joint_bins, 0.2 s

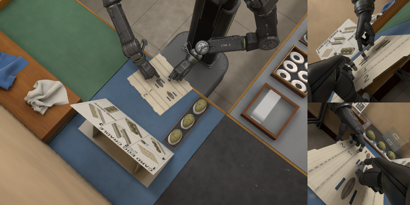R joints 59 29 -100 86 87 -31 -38, 431 -7 9, 0 2 -100, 6 100 2, 0, tips 28 66 79, 24 91 102, 5 34 54, -8 32 49, -18 31 46. L joints -17 26 -44 110 -55 -44 75, 362 90 -2, 44 -4 -90, -89 9 -44, 39, tips 12 -4 97, 13 -75 97, 5 -36 63, -9 -34 55, -18 -33 50. Torso joints 811. Base. Camera 890 391 1419, -24 -20 -95, -64 77 1

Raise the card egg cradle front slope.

131 130 129 133 127 126 131 0 128 128 128 128 128 128 128 128 128 128 128 128 128 128 128 128 128 128 128 128 128 128 121 128 128 128 128 128 128 128 128 128 128 128 128 128 128 128 128 128 128 128
